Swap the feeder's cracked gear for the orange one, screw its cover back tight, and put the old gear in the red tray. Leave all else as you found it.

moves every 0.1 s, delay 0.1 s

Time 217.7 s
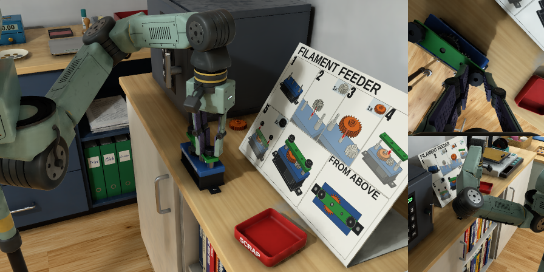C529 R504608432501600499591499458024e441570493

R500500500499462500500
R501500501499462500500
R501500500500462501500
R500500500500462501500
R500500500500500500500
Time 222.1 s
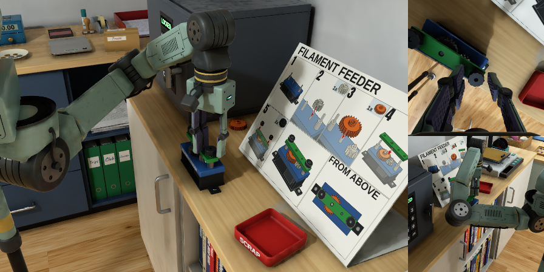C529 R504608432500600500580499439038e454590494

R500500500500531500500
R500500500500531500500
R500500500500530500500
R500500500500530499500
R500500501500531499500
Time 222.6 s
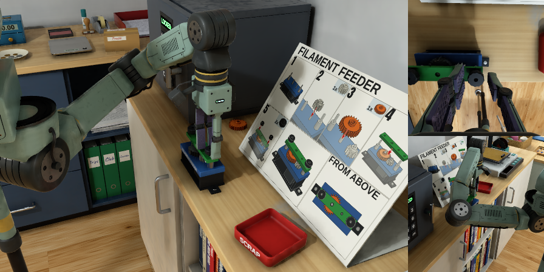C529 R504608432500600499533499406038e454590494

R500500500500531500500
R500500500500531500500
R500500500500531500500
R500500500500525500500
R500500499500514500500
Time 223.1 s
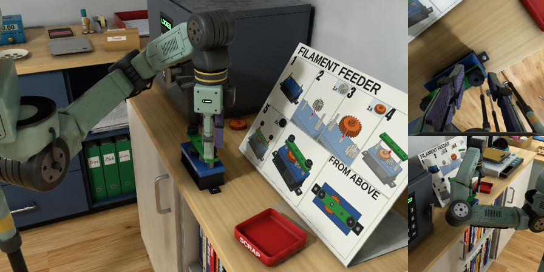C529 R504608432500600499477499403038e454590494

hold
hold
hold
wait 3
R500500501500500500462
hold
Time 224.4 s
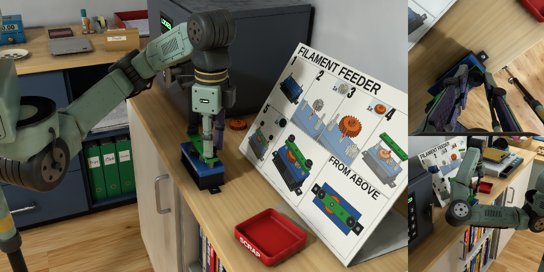C529 R504608432500600499470499405024e454590494

hold
hold
R500500500
hold
hold
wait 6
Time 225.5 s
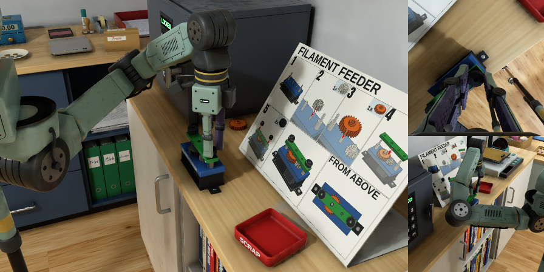C529 R504608432500600499470499405024e454590494

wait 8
R500500500500494500500
R500500500500479500500
R500500500500466500500
R500500500500461500500
R500500500500460500500
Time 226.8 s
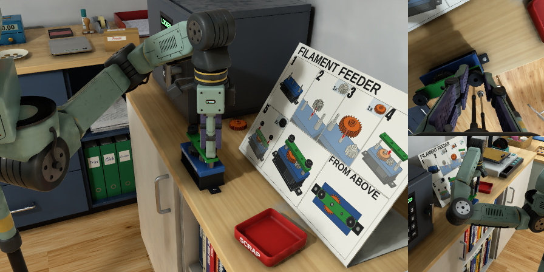C529 R504608432501600499505499400024e452587494

R500500500500460500500
R500500500500460500500
R500500500499460500500
R500500501499461501500
R500500501500460501500
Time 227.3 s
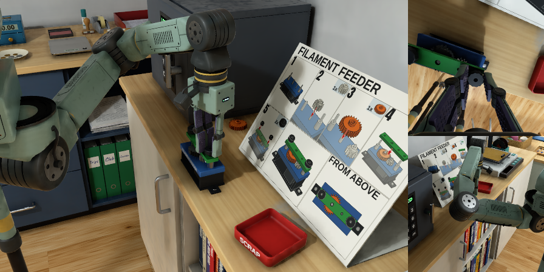C529 R504608432501600499572499431024e445577494

R500500500500460500500
R500500500500460500500
R500500500500460500500
R500500500499460500500
R500500500499460500500
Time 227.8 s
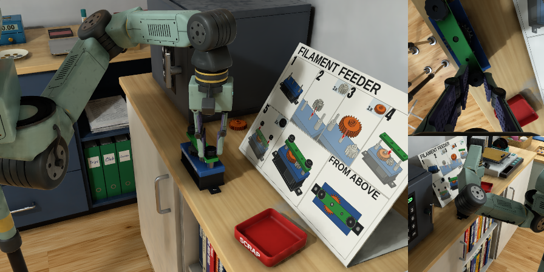C529 R504608432500600500600500498024e439566492

R500500500500460500500
R500500500500461500500
R500500500500500500500
hold
hold
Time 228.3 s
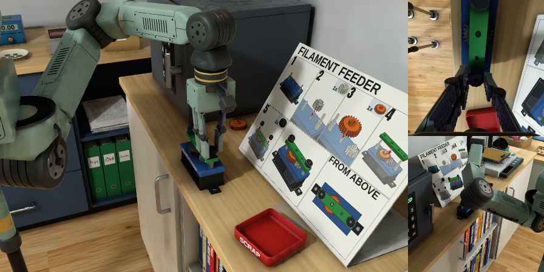C529 R504608432500600499593500537024e434558489

hold
hold
R500500500500500500514
hold
hold
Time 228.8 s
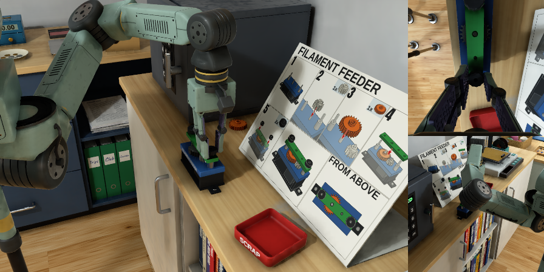C529 R504608432500600499593500536025e435560489

hold
hold
hold
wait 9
Re509515506
Re517529511
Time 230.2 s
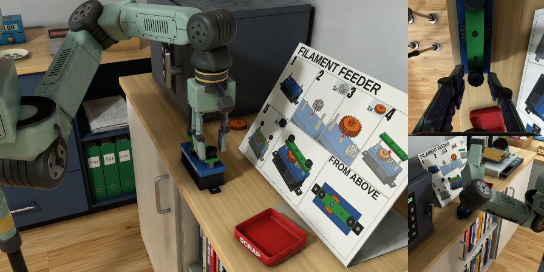C529 R504608432500600500593500536038e435560489

Re520534511
Re521534508
Re521533505
Re522534503
Re518527501
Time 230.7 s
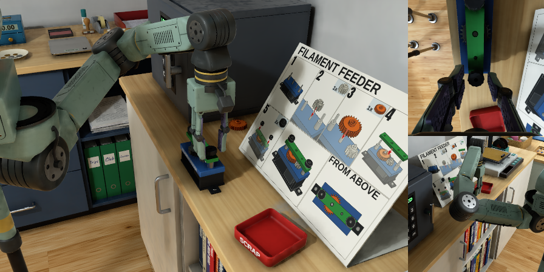C529 R504608432500600499593500536038e445577494

hold
hold
hold
R500500500500504500500
R500500500500513500500
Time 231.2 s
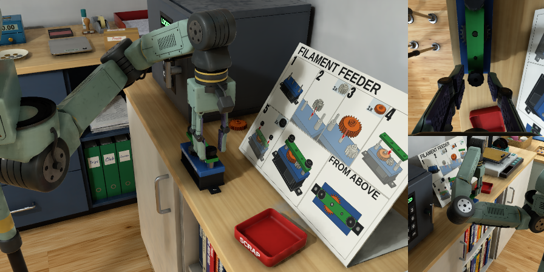C529 R504608432500600499594500535038e450584494

R500500500500520500500
R500500500500523500500
R500500500500524500500
R500500499500523500500
R500500500500523500500
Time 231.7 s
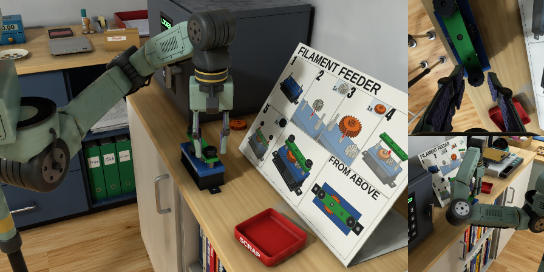C529 R504608432500600499600500497038e453588494

R500500500500523499500
R500500500501523499500
R500500500501523500500
R500500500500524500500
R500500500500523500500
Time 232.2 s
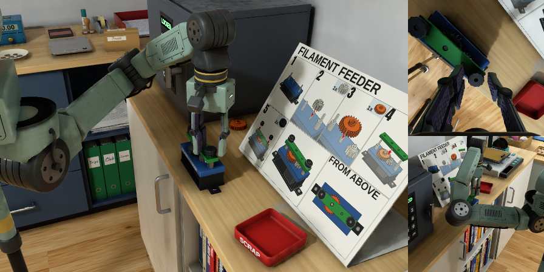C529 R504608432501600500589499455038e454590494

R500500500500519500500
R500500500500511500500
hold
hold
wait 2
R500500499
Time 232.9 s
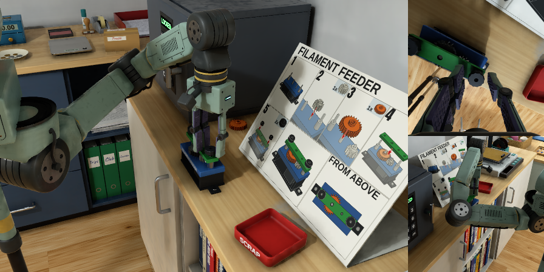C529 R504608432501600499577499436038e454590494

hold
hold
hold
R500500500500500500462
hold
hold
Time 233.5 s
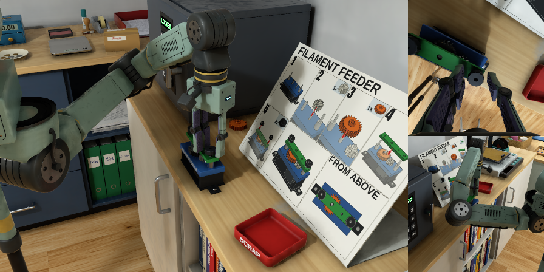C529 R504608432501600499577499436034e454590494

hold
hold
hold
hold
hold
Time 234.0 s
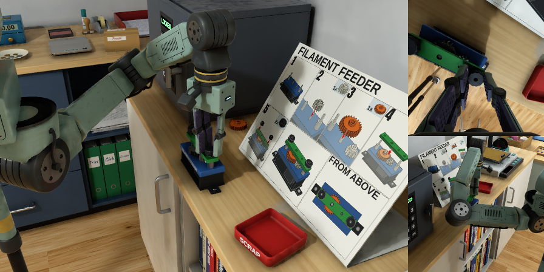C529 R504608432501600499577499436024e454590494

hold
hold
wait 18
R500499500e497495500
hold
R500498499e496492501
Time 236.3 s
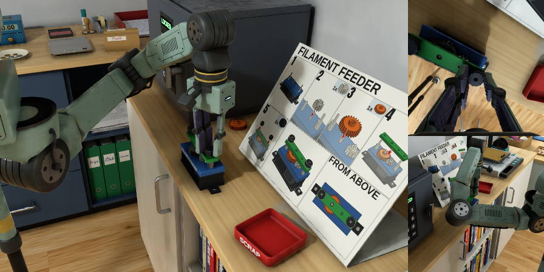C529 R504607432500600500577499436024e454589494

hold
Re494492501
R500500500
Re503503500
hold
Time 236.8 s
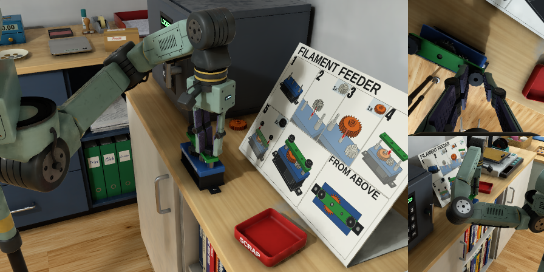C529 R504607432501600500577499436024e452585494

hold
hold
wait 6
R500501500
hold
R500501500
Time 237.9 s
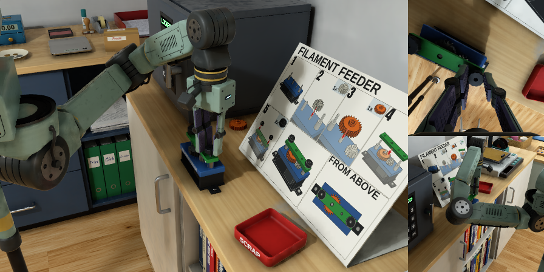C529 R504607432501600500577499436024e453587494

R500501499
hold
R500501500
hold
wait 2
R500500499500500500514
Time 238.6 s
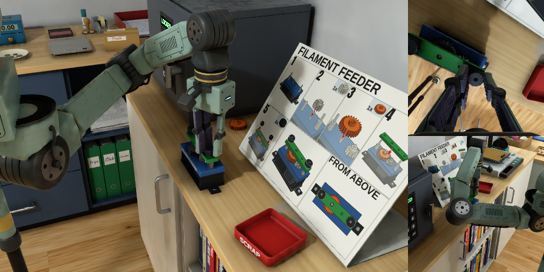C529 R504608432501600499577499436024e453587494

hold
hold
hold
hold
hold
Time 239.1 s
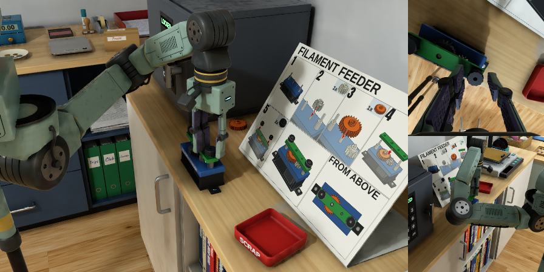C529 R504608432501600499577499436038e453587494

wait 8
R500500500500500500462
hold
hold
hold
R500500500
hold
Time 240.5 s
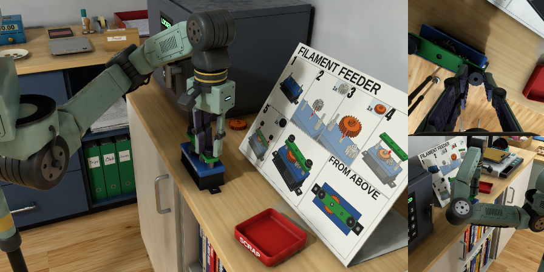C529 R504608432501600500577499436024e453587494

hold
hold
hold
hold
hold
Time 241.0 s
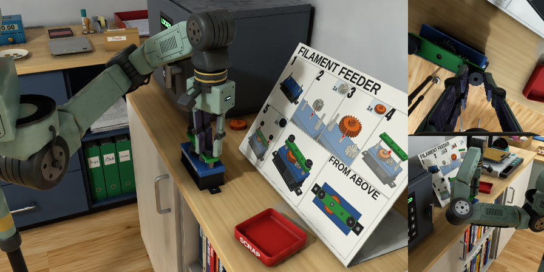C529 R504608432501600500577499436024e453587494

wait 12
R500500500500498500500
R500500500500492500500
R500500500500486500500
R500500500500484500500
R500500500500484500500
R500500500500485500500
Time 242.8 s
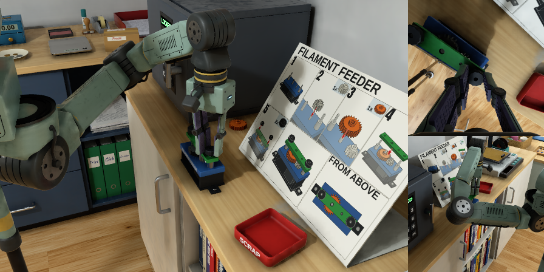C529 R504608432501600500587499450024e451585494

R500500500500485500500
R500500500500485500500
R500500500500485500500
R500500500499485500500
R500500500499485500500
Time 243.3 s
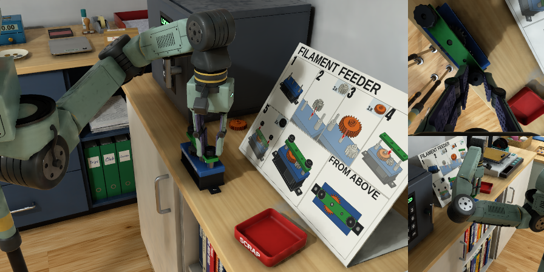C529 R504608432501600500597499477024e449581494

R500500500500485500500
R500500500500485500500
R500500500500484500500
R500500500500484500500
R500500500500485500500
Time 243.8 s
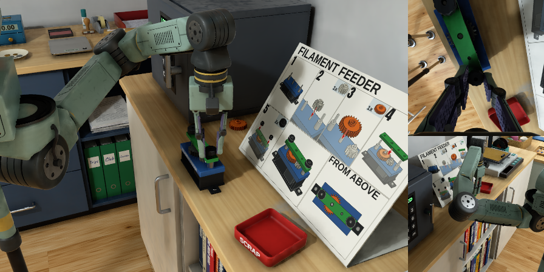C529 R504608432501600500600499506024e446577494

R500500500500485500500
R500500500500485500500
R500500500500487500500
hold
R499500500500498500500
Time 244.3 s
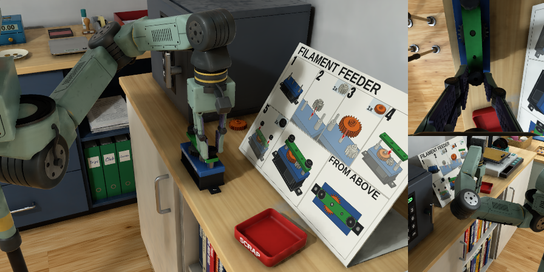C529 R504608432501600500594499533024e444573494

hold
hold
R500500500500494501500
R500500500499479501500
R500500500499466500500
